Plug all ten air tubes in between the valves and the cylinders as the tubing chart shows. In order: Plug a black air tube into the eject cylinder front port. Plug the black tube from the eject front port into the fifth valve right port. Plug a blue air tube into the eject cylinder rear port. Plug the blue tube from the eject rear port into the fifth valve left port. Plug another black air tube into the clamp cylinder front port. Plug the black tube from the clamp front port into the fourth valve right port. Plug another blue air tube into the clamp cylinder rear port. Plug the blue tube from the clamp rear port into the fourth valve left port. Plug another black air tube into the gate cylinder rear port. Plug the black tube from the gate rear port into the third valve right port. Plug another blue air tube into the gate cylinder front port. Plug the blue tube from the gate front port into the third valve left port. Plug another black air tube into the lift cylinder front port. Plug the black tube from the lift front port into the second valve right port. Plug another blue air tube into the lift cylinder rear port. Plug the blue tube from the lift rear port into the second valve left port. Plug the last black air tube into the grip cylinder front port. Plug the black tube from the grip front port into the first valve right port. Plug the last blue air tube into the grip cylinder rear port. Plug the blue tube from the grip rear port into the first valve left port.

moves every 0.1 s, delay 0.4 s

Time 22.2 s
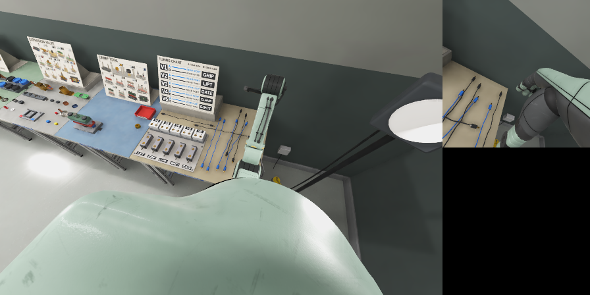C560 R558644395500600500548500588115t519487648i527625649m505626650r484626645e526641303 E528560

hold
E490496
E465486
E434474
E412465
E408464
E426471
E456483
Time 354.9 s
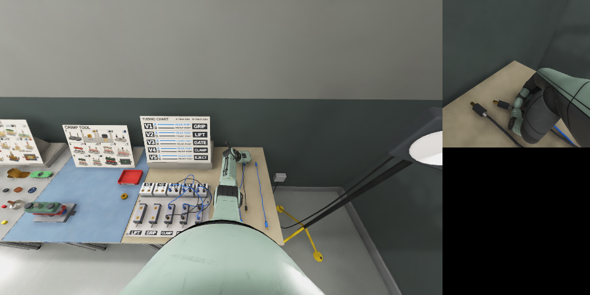C548 R539724420492593536598500521000t522545629i525563631m508553590r487548579e507641309 E500549

Ri504479484m500500496r500500497
R500501499t503522486m500500496r500500497
R500500499m500500496r500500497
Rm500500496r500501497
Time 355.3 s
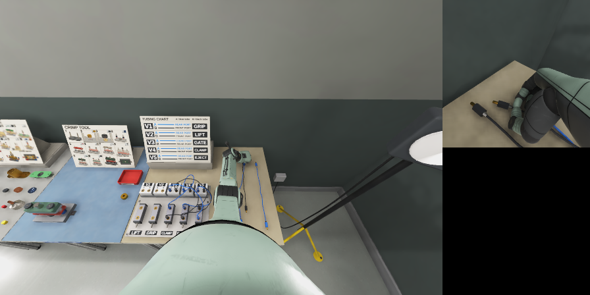C549 R539724420492593536598500521000t523547628i526561631m508552587r486549577e507641309 E500549

Rm500500496r500501497
Rm500500496r500501497
Rm500500497r500501497
Rt503519489i504482487m500501497r500501497
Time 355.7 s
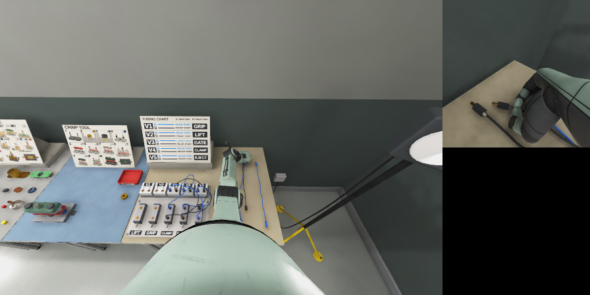C549 R539724419492593536598500521000t523547628i525561630m508552582r487549573e507642309 E500549

R500499500t502515492i503486491m500501497r500501497
R500497500501500500500t501511494i502489493r500501497
R500494500502500499500t501511495i502490494m500501499r500502498
R500490499503500499500t501512493i502488492r500501500
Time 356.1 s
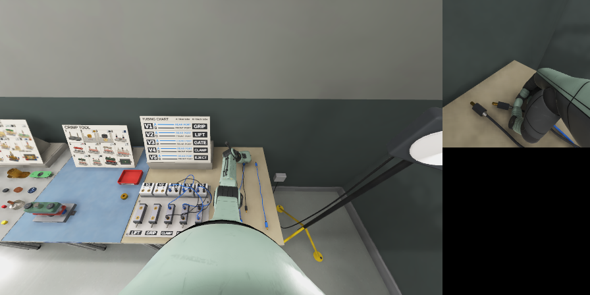C549 R539724419492593536598500521000t523547628i525561630m508552577r486550569e507642308 E500549

R500485499504499499500i502488492
R500480499504499499500t502512494i502489493
R500477498505499499500t502513493i502488492
R499473498506498498500t502515491i503486490m500500501
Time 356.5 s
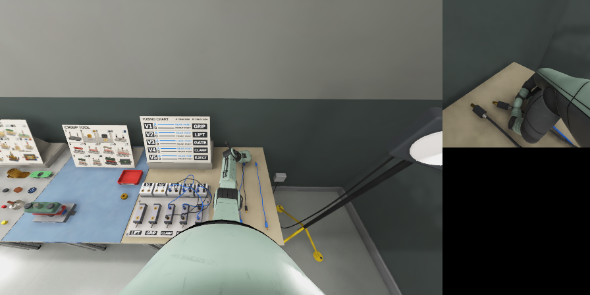C549 R539722419493592538598499521000t522546629i526562631m508554575r486552566e507643307 E500549

R500468496506497498500t503518490i504484489
R500463496506497498500t503520488i504482487
R499460494506497498500t503522486i504480485
R499456492506497497500t504523485i505479484
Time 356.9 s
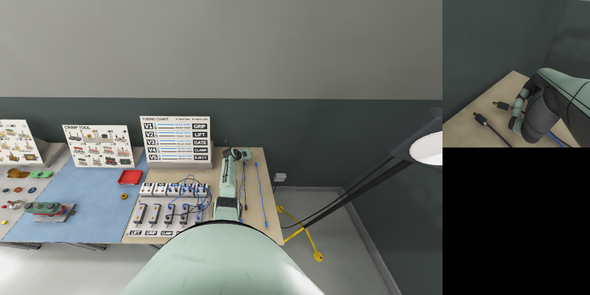C549 R539713419493589544597496523000t522546629i525561631m508554575r486552567e506648300 E500549

R499454490506497497500
R498453488506496497500t504523485
R497452485506496497500
R497453482505496497500
